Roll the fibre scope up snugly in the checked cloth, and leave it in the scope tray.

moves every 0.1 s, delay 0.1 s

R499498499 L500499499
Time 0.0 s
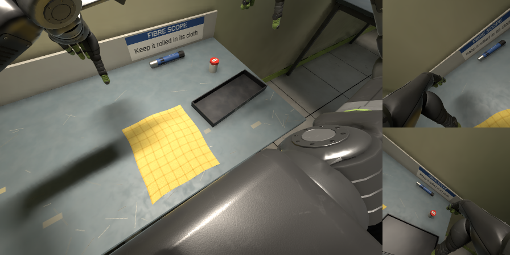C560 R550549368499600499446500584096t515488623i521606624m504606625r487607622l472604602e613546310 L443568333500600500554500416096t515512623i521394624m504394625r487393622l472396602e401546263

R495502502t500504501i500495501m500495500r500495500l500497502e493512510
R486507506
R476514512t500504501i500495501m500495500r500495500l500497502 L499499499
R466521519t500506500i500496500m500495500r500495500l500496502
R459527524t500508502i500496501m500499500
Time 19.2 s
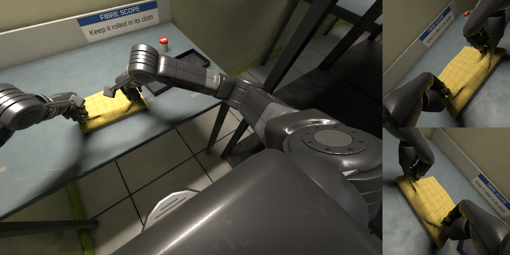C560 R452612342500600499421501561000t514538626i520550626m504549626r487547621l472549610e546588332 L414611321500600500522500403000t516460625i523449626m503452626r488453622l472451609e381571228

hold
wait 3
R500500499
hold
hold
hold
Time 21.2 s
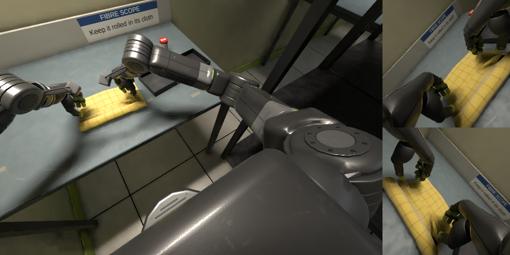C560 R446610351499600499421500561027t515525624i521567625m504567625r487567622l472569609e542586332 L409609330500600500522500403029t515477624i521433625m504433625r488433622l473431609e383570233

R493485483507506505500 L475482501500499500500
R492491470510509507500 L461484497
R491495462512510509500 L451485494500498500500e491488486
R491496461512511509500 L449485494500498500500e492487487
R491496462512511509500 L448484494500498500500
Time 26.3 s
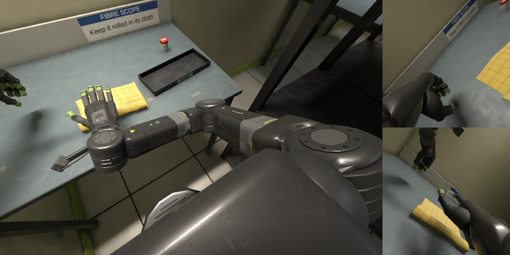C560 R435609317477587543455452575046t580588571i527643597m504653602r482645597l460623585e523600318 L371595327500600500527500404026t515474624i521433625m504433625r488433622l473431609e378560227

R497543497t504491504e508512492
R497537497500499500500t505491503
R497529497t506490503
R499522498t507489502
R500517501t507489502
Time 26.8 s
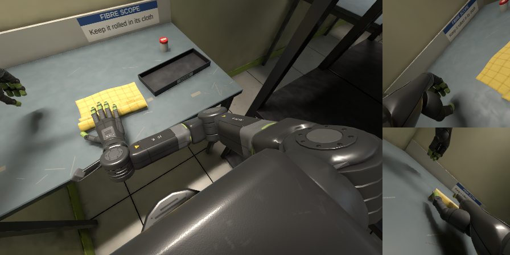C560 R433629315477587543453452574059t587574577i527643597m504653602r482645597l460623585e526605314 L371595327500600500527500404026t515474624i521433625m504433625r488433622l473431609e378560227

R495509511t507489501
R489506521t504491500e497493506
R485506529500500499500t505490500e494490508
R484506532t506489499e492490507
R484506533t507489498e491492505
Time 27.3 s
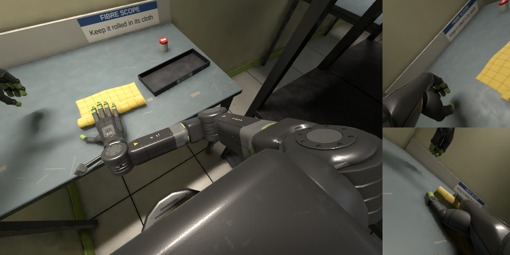C560 R428633322475587542454451574072t597562573i527643597m504653602r482645597l460623584e525604315 L371595328500600500527500404026t515474624i521433625m504433625r488433622l473431609e378560227

R484506533t507489497e490491504
R484505532t506489496e488491503
R486503530t504493497e488491503
R491497521t502497499
R498491508t502498499
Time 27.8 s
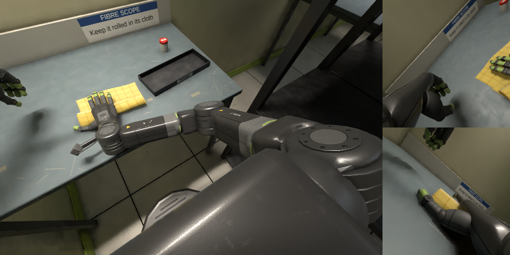C560 R419633336475588541453452574087t610546562i527643597m504653602r482645597l460623585e520600318 L371595328500600500527500404026t515474624i521433625m504433625r488433622l473431609e378560227

R507486491t502496498
R515484477t502495497
R519485470t502497497
R518487471t502499497e505503499
R511491481
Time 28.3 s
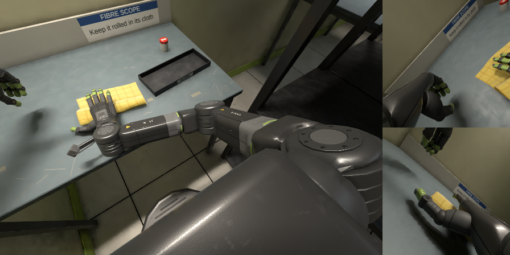C560 R423628331477587543453451574092t613541559i527643597m504653602r482645597l460623585e522600317 L371595327500600500527500404026t515474624i521433625m504433625r488433622l473431609e378560227

R505496493t500501498
Rt500501498
R501499500t500501497
Rt501501497
R502501496500501500500t501502497
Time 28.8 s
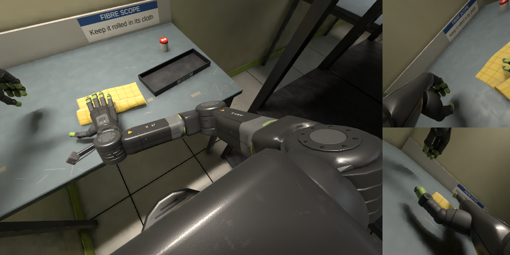C560 R426626327477587543453451574091t614542555i527643597m504653602r482645597l460623585e523600317 L371596327500600500527500404026t515474624i521433625m504433625r488433622l473431609e378560227

R505506489500504500500t501502497
R507509484500506500500t500502497
R507510483500506500500t500501497
R506511488500505500500t500501497
R503513494t500502497
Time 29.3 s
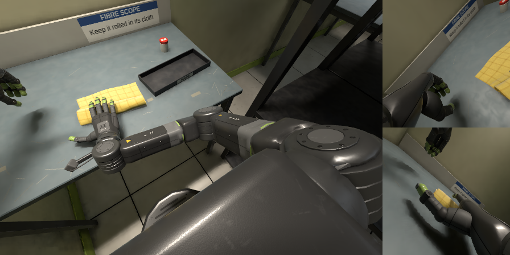C560 R428630322480587544458452577088t615545550i527643597m504653602r482645597l460623585e521604313 L371595327500600500527500404026t515474624i521433625m504433625r488433622l473431609e378560227

R499512504t500501498
R494508515
R490506524e496493507
R488505528e494491508
R488504528e494491507
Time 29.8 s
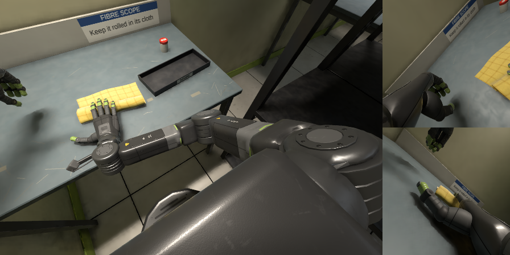C560 R425633325480587546460450577089t615546547i527646593m504654601r482645597l460625582e520604312 L371595328500600500527500404026t515474624i521433625m504433625r488433622l473431609e378560227

R488503527e494492505
R488503528e493492505
R488504528e492491504
R490499522
R496492512
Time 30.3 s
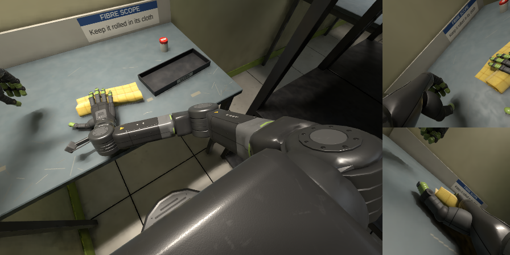C560 R419633339480587545460451577088t615546547i527644595m504654602r482645597l460623584e516600315 L371595327500600500527500404026t515474624i521433625m504433625r488433622l473431609e378560227

R503486498
R509483484
R514485475
R514487472e504504499
R511490478e502502500
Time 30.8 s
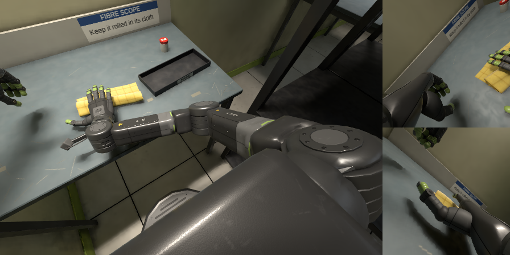C560 R420629336481587544460452578087t615546547i527643597m504653602r482645597l460623585e518599316 L371595327500600500527500404026t515474624i521433625m504433625r488433622l473431609e378560227

R506495489
R503498498
hold
hold
R500506499500504500500
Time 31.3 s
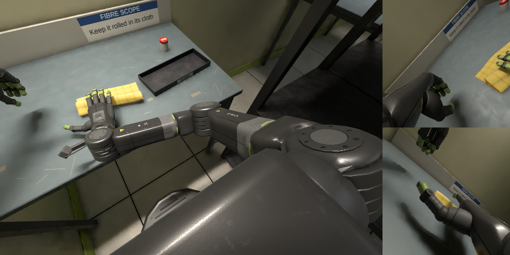C560 R423626331481587544460452578087t615546547i527643597m504653602r482645597l460623585e518600316 L371595327500600500527500404026t515474624i521433625m504433625r488433622l473431609e378560227

R499514497500506500500
R499518497500505500500
R500516500
R497510511
R493506521
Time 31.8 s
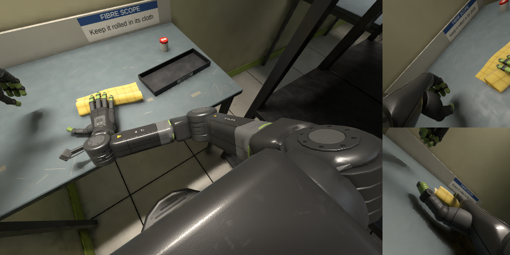C560 R423632331483587546465451580088t615546547i527645594m504654602r482645597l460624583e516602312 L371595327500600500527500404026t515474624i521433625m504433625r488433622l473431609e378560227

R491504528e494491506
R490503528e493489506
R490503528e493490505
R490502528e492491503
R490503528499500500500e491492502
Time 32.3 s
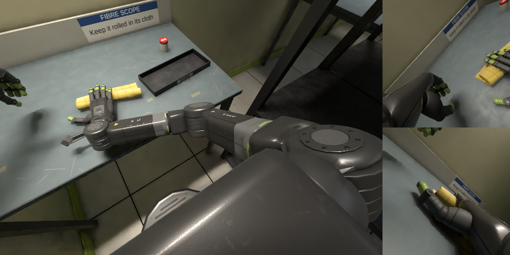C560 R417633344484587546465451580088t615546547i527644595m504654602r482645597l460623584e513598314 L371595328500600500527500404026t515474624i521433625m504433625r488433622l473431609e378560227

R490500527e490491502
R494494517
R499488506
R505484491
R510485478
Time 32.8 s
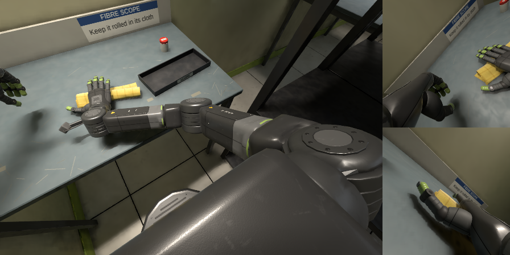C560 R414631352484587546465452580087t615546547i527643596m504653602r482645597l460623585e511595315 L371595327500600500527500404026t515474624i521433625m504433625r488433622l473431609e379560227

R513487471
R513488473e506504501
R509493483
R504497493
R501499499
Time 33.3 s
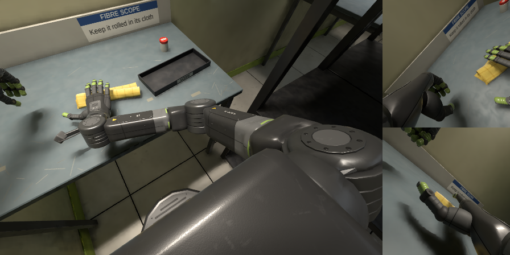C560 R419626341483587546465451580087t615546547i527643597m504653602r482645597l460623585e514597316 L371595327500600500527500404026t515474624i521433625m504433625r488433622l473431609e378560227

hold
hold
R501502496500503500500
R502506492500506500500
R501509489500507500500
R501509490500506500500
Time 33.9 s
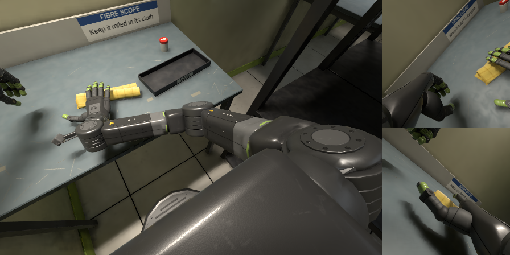C560 R419628339486588546469452582087t615546547i527643597m504653602r482645597l460623585e512597314 L371595327500600500527500404026t515474624i521433625m504433625r488433622l473431609e378560227

R501511494500504500500
R502513499
R499509511
R496506522
R493505529
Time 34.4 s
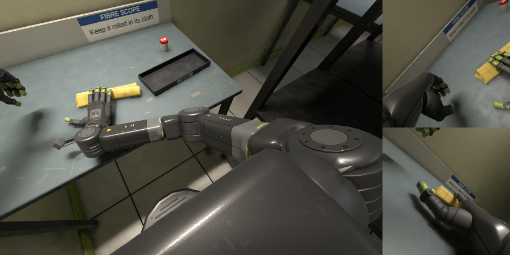C560 R418632340488587548473450583089t615546547i527646593m504654601r482645597l460625582e509599311 L371595327500600500527500404026t515474624i521433625m504433625r488433622l473431609e378560227

R492505530e493488506
R492503529e492484508
R493503530e491481509
R493504529e490481508
R492503529e488480507
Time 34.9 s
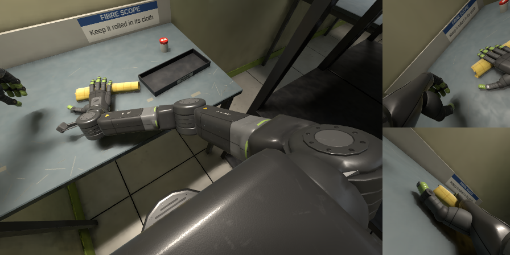C560 R413633355488587548473451583088t615546547i527645595m504654602r482645597l460623584e506593313 L371596328500600500527500404026t515474624i521433625m504433625r488433622l473431609e378560227

R493504529e487481504
R493501527e486482502
R497495518e492486503
R499487508
R502479499
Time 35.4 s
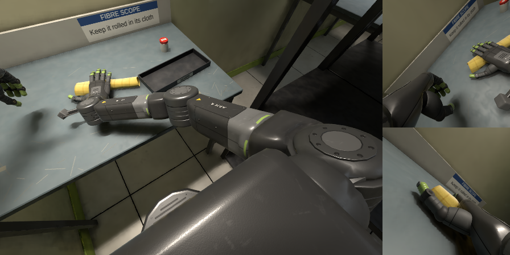C560 R410633366488588547473452583087t615546547i527643596m504653602r482645597l460623585e500584315 L371596327500600500527500404026t515474624i521433625m504433625r488433622l473431609e379560227

R504473492
R506469490499500500500
R507467492497500500500
R507471497492501498500
R508475503486501497500
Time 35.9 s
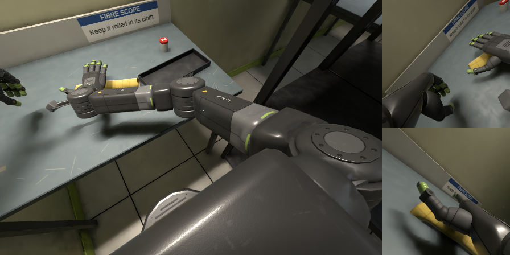C560 R412620362488589545473454585087t615546547i527643597m504653602r482645597l460623585e504581321 L371595327500600500527500404026t515474624i521433625m504433625r488433622l473431609e378560227

R509477507483501496500e502480511
R510478509482500496500
R510478509482500496500
R510479508482501496500
R509480508483501496500
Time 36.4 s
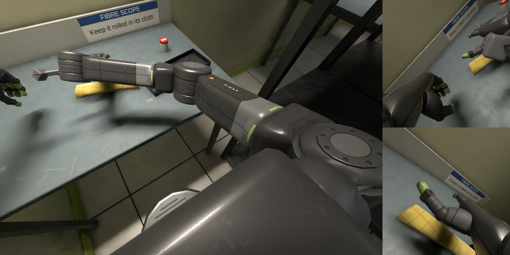C560 R416610365495598517471482594087t615546547i527643597m504653602r482645597l460623585e505572326 L371595327500600500527500404026t515474624i521433625m504433625r488433622l473431609e378560227

R507483507485500497500
R505489505491500498500
R503495501
hold
hold
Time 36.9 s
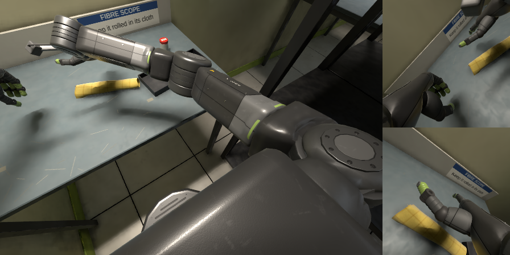C560 R418604367499600500472500596087t615546547i527643597m504653602r482645597l460623585e504566327 L371596327500600500527500404026t515474624i521433625m504433625r488433622l473431609e378560226

R502499500500500500500
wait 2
R501506494504500501500
R501515488509500502500
R501524482513500503500
R501527480515499504500
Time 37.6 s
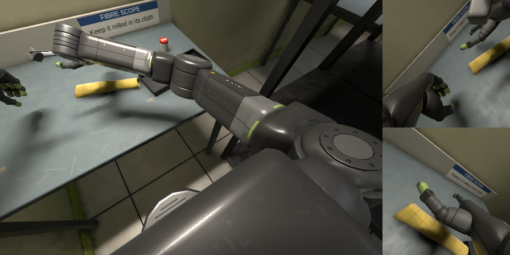C560 R418607365498600505472494596087t615546547i527643597m504653602r482645597l460623585e505569327 L371595327500600500527500404026t515474624i521433625m504433625r488433622l473431609e378560226

R501530478516499504500e508524495
R500531477517499504500e504522492
R500530477517500504500e501522489
R499528478516500504500e498522487
R500525481514499503500e497519487
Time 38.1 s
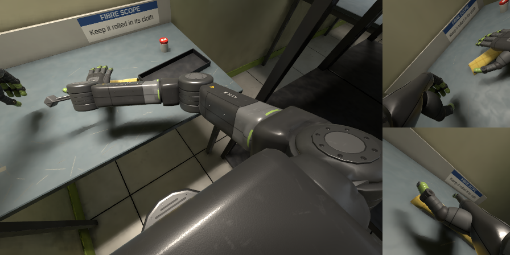C560 R418622356492594533472466590087t615546547i527643597m504653602r482645597l460623585e509581324 L371595327500600500527500404026t515474624i521433625m504433625r488433622l473431609e378560227

R500521485511499503500e497515488
R501518492506500502500
R501516499
R497510513
R494506524
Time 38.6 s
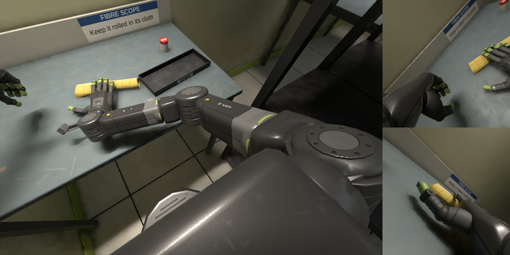C560 R417632351488587547473451583088t615546547i527645595m504653602r482645597l460623584e508588319 L371595327500600500527500404026t515474624i521433625m504433625r488433622l473431609e378560227

R492504532
R492503533
R491503533
R492502532
R492503532
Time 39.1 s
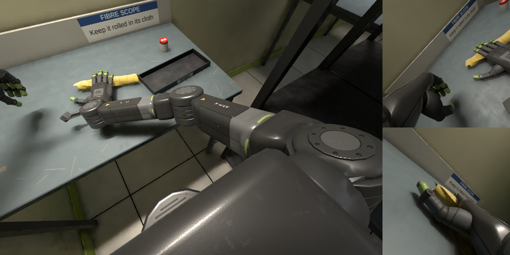C560 R412633365488587548473451583088t615546547i527644595m504654602r482645597l460624583e503586317 L371596328500600500527500404026t515474624i521433625m504433625r488433622l473431609e378560227

R493501530
R496496520
R499487508e497490504
R503479498500500500500e507491512
R505473493e510492515
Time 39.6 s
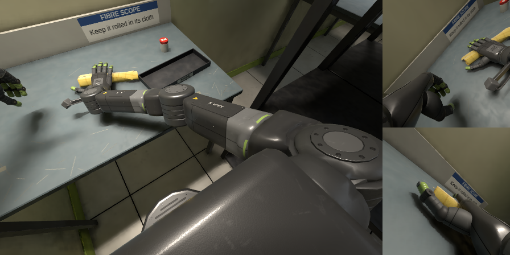C560 R409632376488588547473452583087t615546547i527643596m504653602r482645597l460623585e498581315 L371596327500600500527500404026t515474624i521433625m504433625r488433622l473431609e379560227

R506469490499500500500e512492515
R507467493497500499500e511489515
R508471498492500498500e508486513
R508476504486501497500
R509478508482501496500
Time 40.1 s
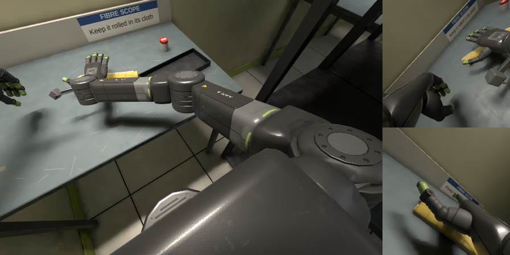C560 R412618373489590543473456585087t615546547i527643597m504653602r482645597l460623585e503576323 L371595327500600500527500404026t515474624i521433625m504433625r488433622l473431609e378560226

R509478510481501496500
R509479511482500496500
R509479510483500496500
R508480510484500496500
R507483509485500497500e487475497
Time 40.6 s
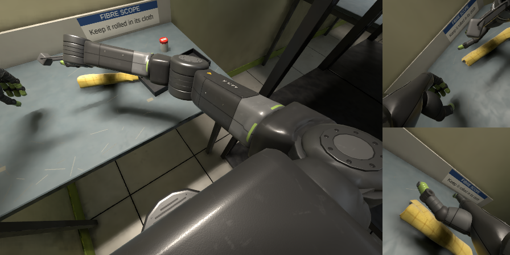C560 R416609376496599514471486595087t615546547i527643597m504653602r482645597l460623585e502567326 L371595327500600500527500404026t515474624i521433625m504433625r488433622l473431609e378560226

R505489505490500498500e490481497
hold
hold
hold
hold
R502499499
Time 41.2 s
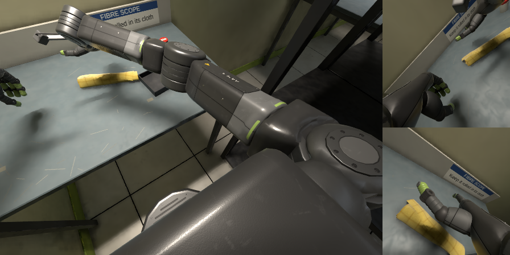C560 R417604378500600499471500596087t615546547i527643597m504653602r482645597l460623585e499560325 L371595327500600500527500404026t515474624i521433625m504433625r488433622l473431609e378560226

R503499497 B502500500
R505499495 B505500500
R506499493 B508500500
R507500492 B511500500
R508499489 B513500500
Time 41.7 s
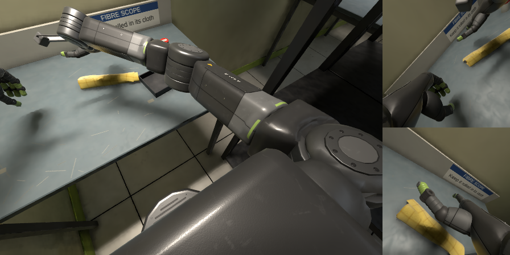C560 R419604376499600500471500596087t615546547i527643597m504653602r482645597l460623585e502561326 L371595327500600500527500404026t515474624i521433625m504433625r488433622l473431609e379560226

R510499488 B514500500
R510498486 B515500500
R510499485 B515500500
R510499485 B515500500
R510499487 B514500500
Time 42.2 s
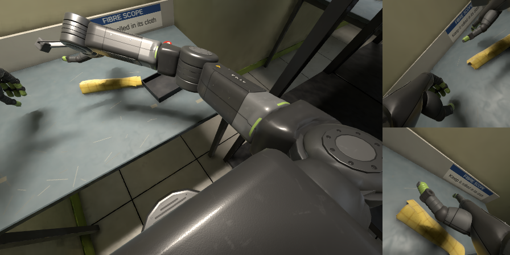C560 R423604370499600500471500596087t615546547i527643597m504653602r482645597l460623585e508565329 L371595327500600500527500404026t515474624i521433625m504433625r488433622l473431609e379560226

R509498488 B514500500
R508499489 B512500500
R507499490 B510500500
R507499492 B508500500
R505498495 B505500500
